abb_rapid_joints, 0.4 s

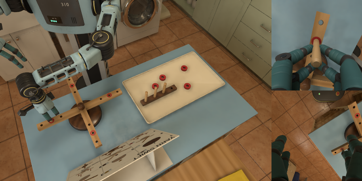R joints 92 43 -64 110 -78 115 160, 411 -158 1106, 0 0 -100, 0 100 0, 112, tips 19 -66 131, 19 66 131, -19 66 131, -19 -66 131. L joints 88 6 -89 60 88 -89 99, 552 10 932, 0 0 -100, -70 -71 0, 7, tips 19 11 131, 19 -13 130, -19 -4 130, -19 6 130. Torso joints 683. Base. Camera 903 401 1689, -55 -3 -83, -6 100 1
T_ROB_R: MoveAbsJ [92.3,42.8,-63.7,109.6,-78.3,115.5,159.9], vmax, fine, tool0;
T_ROB_R: g_MoveTo 111.7;
T_ROB_R: Set_thumb [18.6,-65.9,131.2];
T_ROB_R: Set_index [18.6,65.7,131.2];
T_ROB_R: Set_middle [-18.6,65.7,131.2];
T_ROB_R: Set_ring [-18.6,-65.7,131.2];
T_ROB_L: MoveAbsJ [87.7,6.2,-89.5,59.8,87.7,-89.0,99.0], vmax, fine, tool0;
T_ROB_L: g_MoveTo 7.0;
T_ROB_L: Set_thumb [18.5,10.7,130.8];
T_ROB_L: Set_index [18.6,-12.5,130.2];
T_ROB_L: Set_middle [-18.6,-4.0,129.9];
T_ROB_L: Set_ring [-18.6,5.7,129.9];
Set_torso [682.7];
Set_base [0.0,0.0,0.0];

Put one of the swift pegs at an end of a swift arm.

T_ROB_L: MoveAbsJ [87.6,6.2,-89.5,59.7,87.6,-88.9,99.0], vmax, fine, tool0;
T_ROB_L: g_MoveTo 8.4;
T_ROB_L: Set_thumb [18.5,12.8,130.9];
T_ROB_L: Set_index [18.6,-14.7,130.3];
T_ROB_L: Set_middle [-18.6,-6.1,129.9];
T_ROB_L: Set_ring [-18.6,7.8,129.9];
